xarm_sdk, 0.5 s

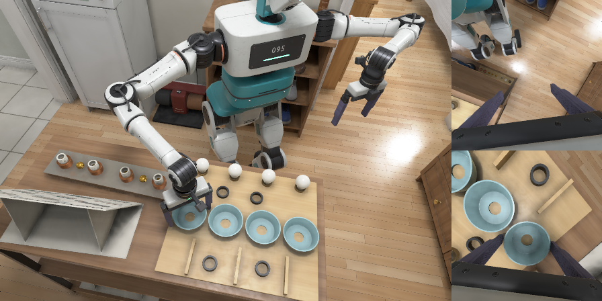R 447 -428 38, 0 0 -100, 10 -100 0, 127. L 345 250 162, 0 0 -100, 0 100 0, 128. Base. Camera 865 -495 935, -55 25 -79, 37 93 3
right.set_servo_cartesian([446.6, -427.9, 37.9, -179.9, 0.2, 5.6])
right.set_gripper_position(841)
left.set_servo_cartesian([344.5, 250.0, 162.5, -179.9, 0.0, -179.9])
left.set_gripper_position(850)
base.move(0.0, 0.0, 0.0)

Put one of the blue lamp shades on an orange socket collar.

right.set_servo_cartesian([444.0, -429.6, 56.0, -179.9, 0.2, 5.8])
right.set_gripper_position(689)
